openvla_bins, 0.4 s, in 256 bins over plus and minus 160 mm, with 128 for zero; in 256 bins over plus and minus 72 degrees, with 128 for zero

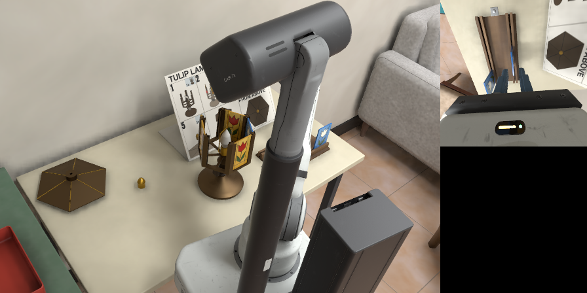R 247 -132 1541, -8 74 67, -62 -56 55, 22. Base. Camera 1826, 8 -74 -67

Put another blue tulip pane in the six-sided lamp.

125 161 160 128 128 128 50 128 128 128
